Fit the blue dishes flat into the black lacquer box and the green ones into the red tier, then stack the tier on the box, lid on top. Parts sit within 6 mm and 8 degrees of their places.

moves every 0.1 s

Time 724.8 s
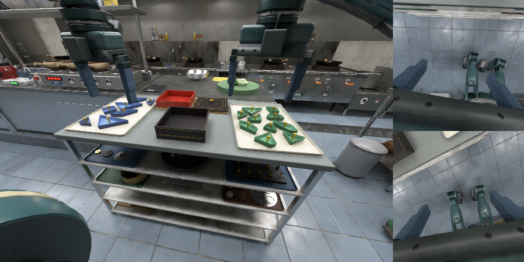C533 R534526326500600501593500463110e578505276 L447529331500600500593500464110e395493282 E521533

hold
R500498500 L500498500
R500492500e500492500 L500492500e500492500
R500484500e500484500 L500484500e500484500
R500477500e500478500 L500478500e500478500
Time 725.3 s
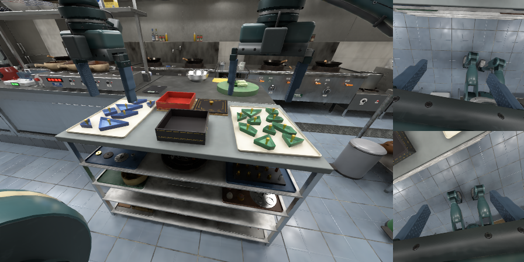C533 R535526326500600500593501463110e578506276 L447528331500600500593500464110e395494282 E521533

R500473500e498475499 L500473500e501476500
R500474500e498476499 L500474500e501476500
R500478500e500478500 L500477500e501478500
R500479500e500479500 L500479500e500479500
R500480500e500479500 L500480500e500479500
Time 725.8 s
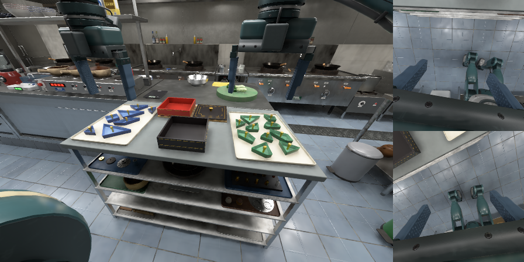C533 R534525326500600500593500463110e577505275 L447527331500600500593500464110e395493282 E521533

R500480500e500480500 L500480500e500479500
R500480500e500480500 L500480500e500479500
R500479500e500479500 L500479500e500479500
R500482500e502481500 L500483500e499480500
R500489500e503486501 L500489500e498485501
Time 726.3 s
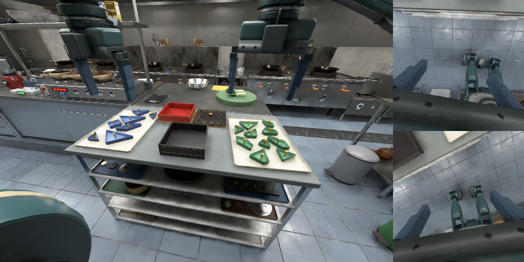C533 R534525326500600501593500463110e577504275 L447527331500600500593500464110e395492282 E521533

hold
hold
hold
hold
hold
R515513497502500499460e521498490
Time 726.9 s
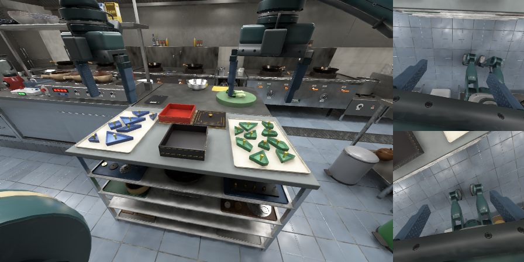C533 R534526326500600500593500463110e578505276 L447529331500600500593500464110e395493282 E521533

R531528494505500498460e541495478 L500500500
R544538490508500497460e552497468
R549543489510500497460e554506466
R550545489511500496460
R551546489511500495460
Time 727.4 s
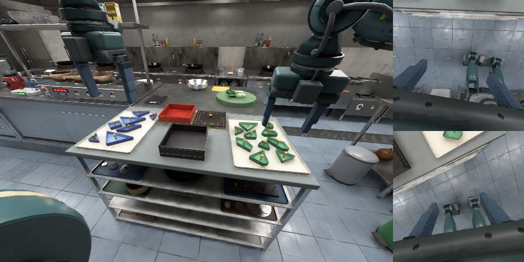C533 R556546322506599516593501463072e603507261 L447529331500600500593500464110e395493282 E521533

R550545489512500495460
R550544489512500496463
R550544489511500496500
R547542490510500496500
R539535491507500497500
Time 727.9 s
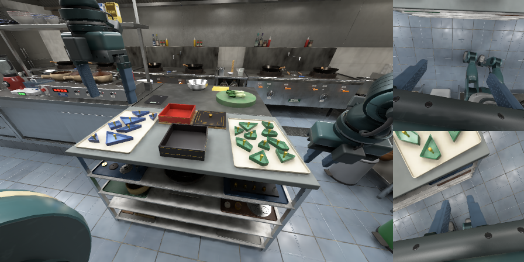C533 R580567317513593534593500464031e623523240 L447529331500600500593500464110e395493282 E521533

R529526493504500498500
R516514497502500499500
R505505499
hold
hold
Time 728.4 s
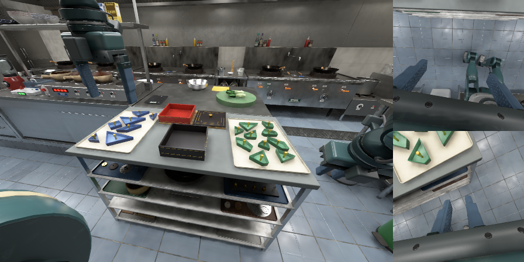C533 R590577314515591539593500464026e627528233 L447529331500600500593500464110e395493282 E521533

hold
L499500500500499500500
L496499502500497499500
L492499503501495499500
L488498505502492498500
L484498506502489498500e493504491
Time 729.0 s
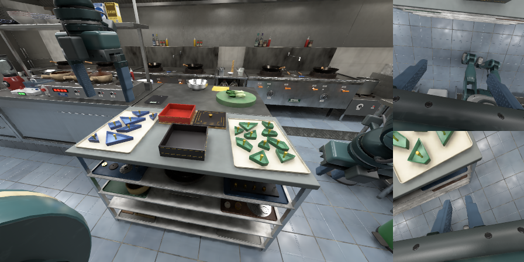C533 R590577314515591539593500464026e627528233 L444528332501600501596499471110e393494281 E521533

L480498507502487497500e492504489
L476498508502484497500e490506489
L472499508502481496500e487509489
L468501509502479495500e486512487
R500500500 L465502509502478494500e485514487
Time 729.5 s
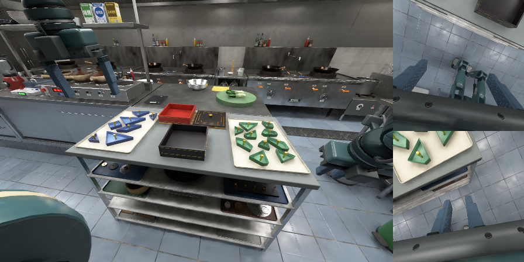C533 R590577314515591539593500464026e627528233 L431528336508600506600492502110e387498275 E521533

L462505508501476493500e485516487
L460508508500474493500e485518487
L460512508499474492500e486520489
L460515507498473492500
L460520507497472491500
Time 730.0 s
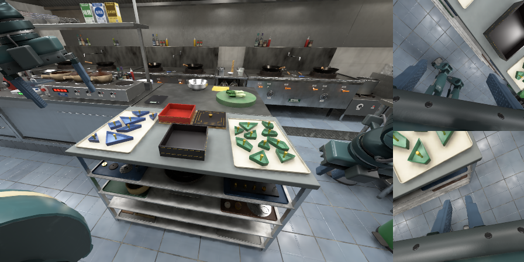C533 R590577314515591539593500464026e627528233 L413532340517598510589480541110e379508269 E521533

L461524507496472491500e486529494
L465529507495473491500e488529497
L469532508494474491500e490529500
L473535508492474492500e492529503
L478537509491475493500e494529506
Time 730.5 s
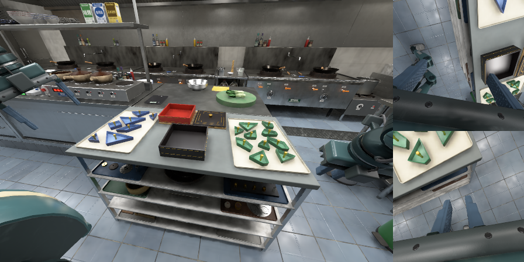C533 R590577314515591539593500464026e627528233 L394549345529595513549474583110e373524267 E521533

L483538511490476493500e497526509
L487537512490478494500e499524513
L491537513490479496500e500523514
L496535514490480497500e501520516
L499533515490481499500e502518518
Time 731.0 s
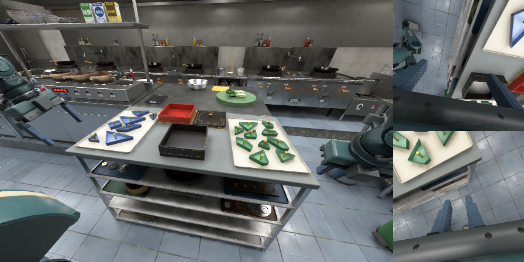C533 R590576314515591539593500464026e627528233 L388568351534594508510488599110e373536274 E521533

L501529515490482501500e504514519
L502525515491484502500e505510519
L502521515492484503500e506507519
L501517515492485504500e507504519
L500513515493485506500e508502519
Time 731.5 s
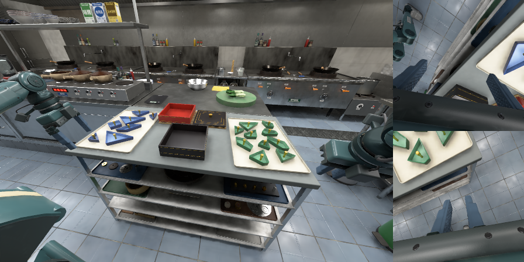C533 R590576314515591539593500464026e627528233 L389580359528596501479505598110e376541284 E521533

L500509515495486507500e508500517
L499506514496487507500e508501516
L496503512496488507500
L495500511497488507500
L494497511499489508500
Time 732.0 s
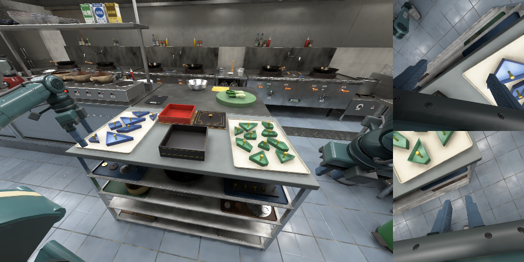C533 R590577314515591539593500464026e627528233 L387584366516599499456508589110e380543292 E521533

L494495509499490507500
L493494508499491507500
L493494507500492506500
L493494505500493505500
Re499500500 L495495504500494504500e501471499
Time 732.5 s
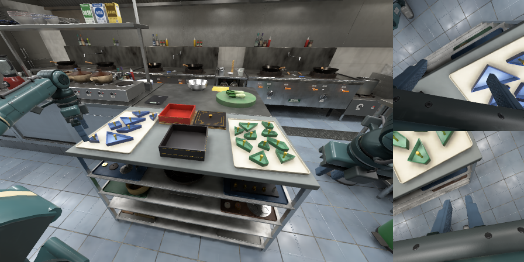C533 R590577314515591539593500464026e627528233 L384581370504600499441503581110e383543297 E521533

L496496503500495504500e501470498
L494497502501495503500e499475495
L491496499
hold
hold
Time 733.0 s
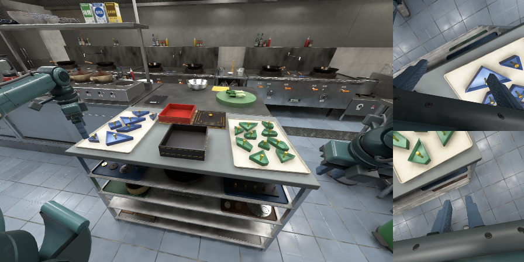C533 R590576314515591539593500464026e627528233 L382578371500600500437500578110e383535296 E521533

hold
hold
hold
B501503498
B503507496
B504511494
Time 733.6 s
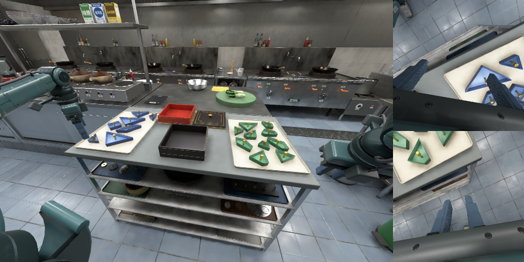C533 R590577314515591539593500464026e627528234 L382578371500600500437500578110e383535297 E521533

B506515493
B507518491
B509522488
B510525486
B512528485
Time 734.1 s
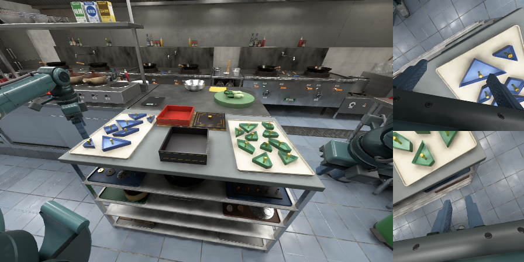C533 R590577314515591539593500464026e626528234 L382578371500600500437500578110e382535298 E521533

B512531484
B513534482
B514535481
B515536481
B516538480
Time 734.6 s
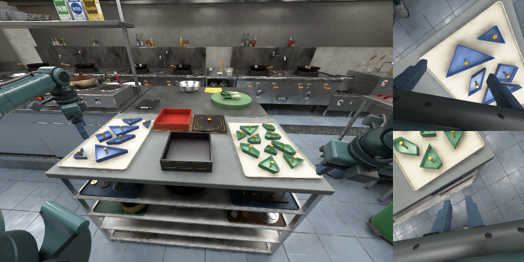C533 R590577314515591539593500464026e627528233 L382578371500600500437500578110e383535296 E521533

B516539479
B516540479
B516539479
B516539479
B516538479
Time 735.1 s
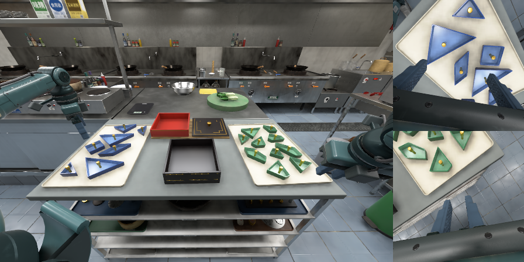C533 R590577314515591539593500464026e627528233 L382578371500600500437500578110e383535296 E521533

B515537480
B514535481
B514534482
B513532484
B512529485
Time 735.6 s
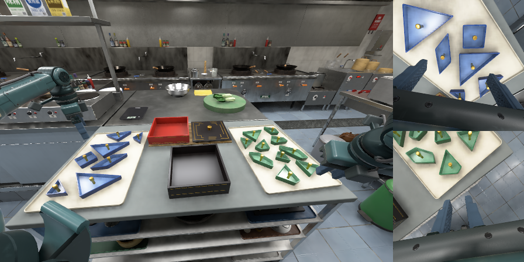C533 R590577314515591539593500464026e627528233 L382578371500600500437500578110e383535296 E521533

B510525486
B509522488
B507519490
B506515492
B504511494
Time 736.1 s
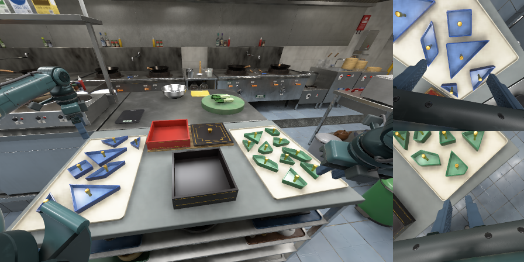C533 R590577314515591539593500464026e627528233 L382578371500600500437500578110e383535297 E521533

B503507496
hold
hold
hold
hold
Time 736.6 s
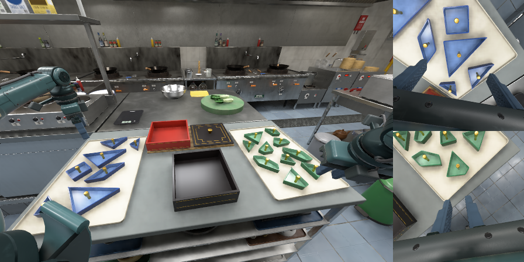C533 R590577314515591539593500464026e627528233 L382578371500600500437500578110e383535296 E521533

hold
L505512505500500500460
L510525510500501500460
L509538509499501500460
L505542505500500500460
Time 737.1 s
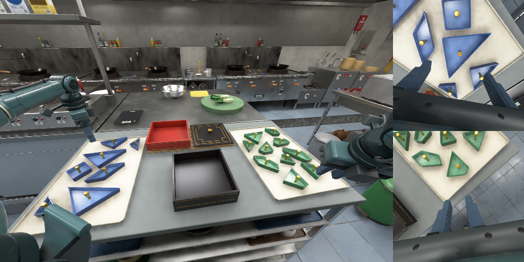C533 R590577314515591539593500464026e627528233 L385588374500600500438500578091e385536299 E521533

L502538501500500500460
L501528500501500500460
L501515500501500500460
L500504500500500500461
hold
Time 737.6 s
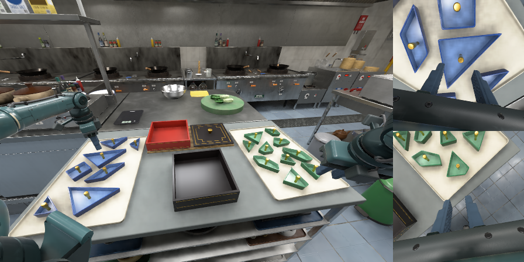C533 R590577314515591539593500464026e627528233 L386600375500600500438500578046e385538299 E521533

hold
L500500500
hold
L500502500
L498510500
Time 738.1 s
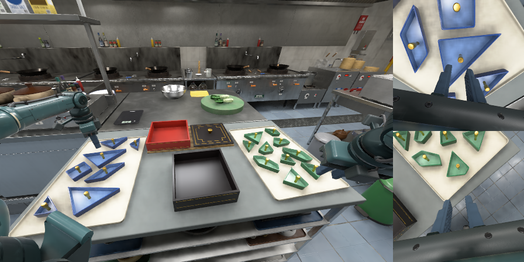C533 R590577314515591539593500464026e627528233 L386600375500600500438500578025e385538300 E521533

L497519500
L496524501
L497526501501500500500
L498523501
L499518500
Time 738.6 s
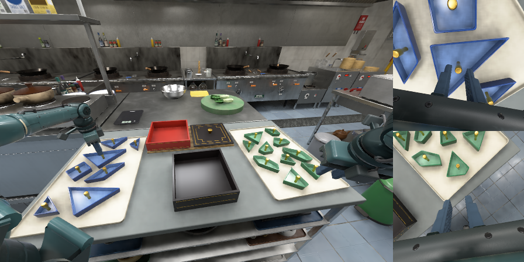C533 R590577314515591539593500464026e627528233 L384612375500600500438500578025e386541301 E521533

L500511500
L500506500500500500475
hold
L500500500
hold
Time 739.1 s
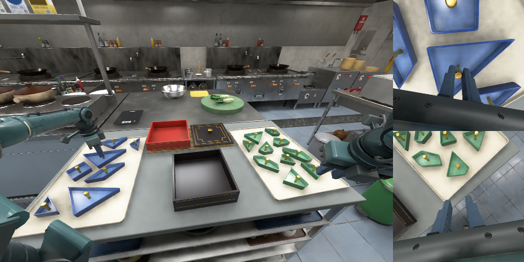C533 R590577314515591539593500464026e627528233 L385615375500600500438500578013e386541302 E521533

L500497500
L500482500e499493497
L502465500
L511452496500502500500
L522451491499505500500
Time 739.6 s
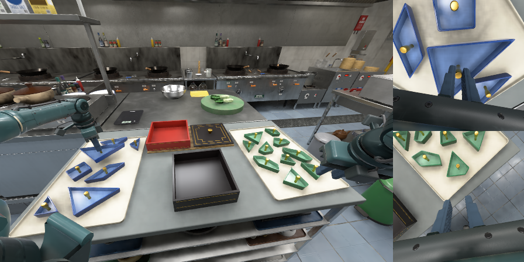C533 R590577314515591539593500464026e627528233 L386603374500600501438500579013e385539299 E521533

L539464485500516500500
L552481480500528500500
L559494477499537500500
L560498477499541499500
L559500477499543499500
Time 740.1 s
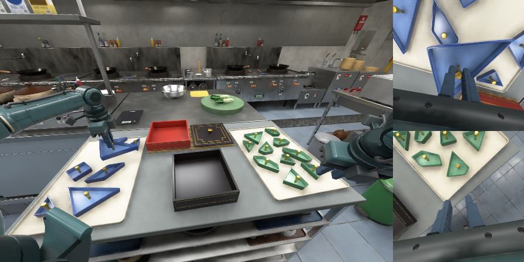C533 R590577314515591539593500464026e627528233 L411593364500600500485499599013e382538295 E521533

L556500478500544499500e505495506
L554501478500546500500e506492508
L552500479500546500500e509491512
L549500480499545500500
L549500481500545499500
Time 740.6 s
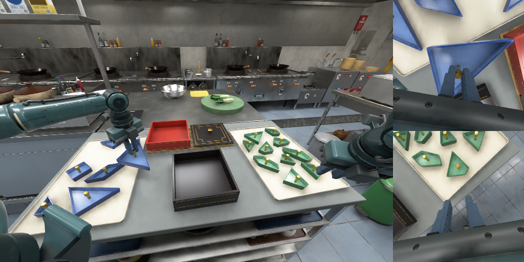C533 R590576314515591539593500464026e627528233 L439592354499600500562500579013e385535300 E521533

L548500481500544499500
L548500481500544499500
L548500481500544500500e523488522
L549499481500544500500e526487523
L551499480500545500500e530487524
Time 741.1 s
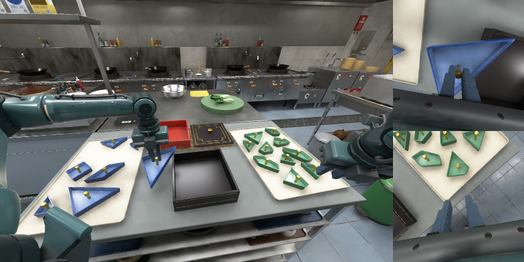C533 R590577314515591539593500464026e627528233 L464592344499600500600501509013e397530311 E521533

L552500479500544499500e534490524
L554500478500544499500e541491525
L556499477500543499500e545492524
L557499478500539499500e548493522
L555501479500534499500
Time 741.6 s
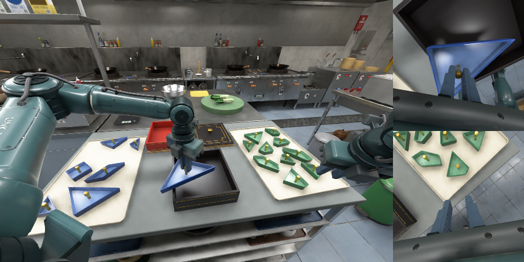C533 R590576314515591539593500464026e627528233 L490592333500600500581500441013e419525324 E521533

L543504483500524500500
L530507488500515500500
L515505494
L504501498500502499500
hold
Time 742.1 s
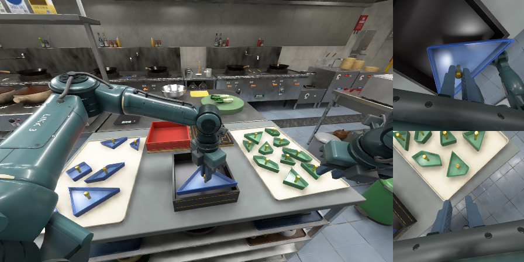C533 R590577314515591539593500464026e627528233 L507595326499600499558500419013e433526328 E521533

hold
L500502503501500500500
L499505505
L499514504501500501500
L499522502
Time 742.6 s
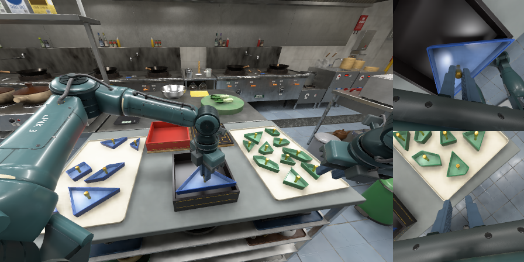C533 R590577314515591539593500464026e627528233 L507597328500600501558501418013e433527328 E521533

L499525500e503508502
L499523499
L500518498
L501515497
L501511499
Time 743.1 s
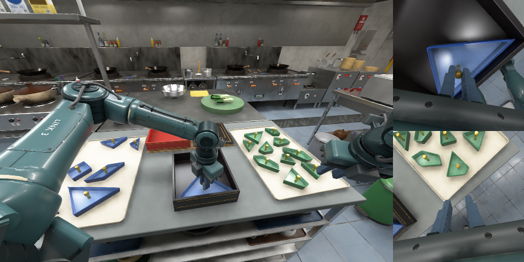C533 R590576314515591539593500464026e627528233 L506608327499600501557501418013e435531329 E521533

L500507499
hold
hold
L500500499
L500500499500501499500
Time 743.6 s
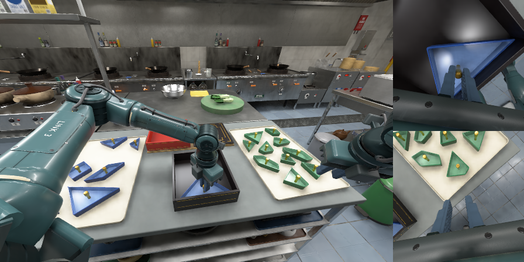C533 R590576314515591539593500464026e627528233 L507610327499600501557501418013e435532329 E521533

hold
L500500500500500500514
L500500500500500500512
hold
L500500500
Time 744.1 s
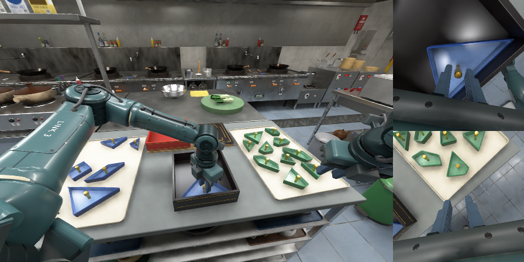C533 R590576314515591539593500464026e627528233 L507610327500600501557501418025e435532329 E521533

L500497500
L500481500
L497464500501501500500
L482458499500505500500
L464464498500510500500e459483486
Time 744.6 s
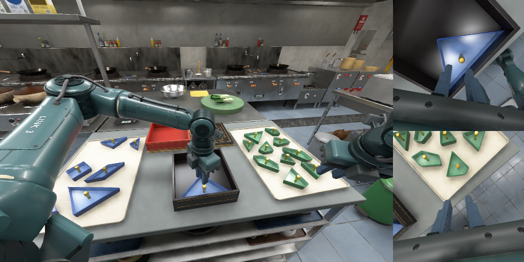C533 R590576314515591539593500464026e627528233 L501596327500600501553501415025e429527328 E521533

L447478498500519500500e445493480
L438493497500526500500e436504473
L434500497500532500500
L435500498501536500500
L434501497501539500500
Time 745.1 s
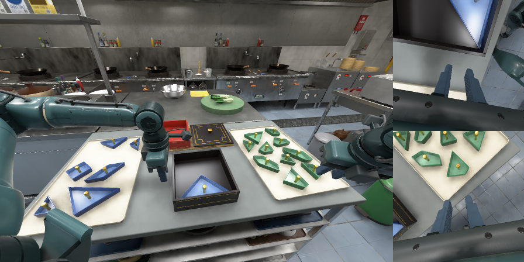C533 R590577314515591539593500464026e627528233 L469592325501600501502501400025e398530312 E521533

L434501498500540500500
L434501498500541501500
L434501498501541501500
L433500498502540501500
L434500498501538501500e479527442
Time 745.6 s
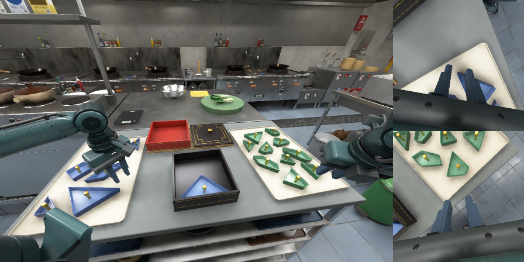C533 R590577314515591539593500464026e627528233 L434592324501600500435501424025e375544282 E521533

L433501499501536502500e486526446
L434503499501533502500e492522452
L436509499501527501500e496519456
L442518498500521501500e499514464
L462526499500512502500e500507478
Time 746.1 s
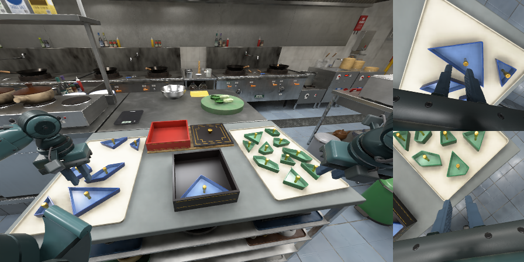C533 R590577314515591539593500464026e627528233 L403598323501600499407501463025e371555257 E521533

L482528500e500503489
L494519500e500501495
L498507500500500500500
L499501500
hold
